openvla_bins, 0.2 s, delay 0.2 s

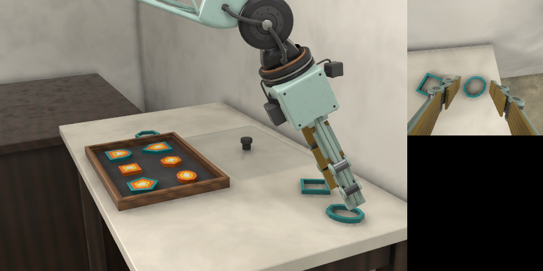R 251 90 924, 46 81 35, 14 33 -93, 74. Camera 459, -3 -94 -33

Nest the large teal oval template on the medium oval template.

128 128 128 128 129 129 107
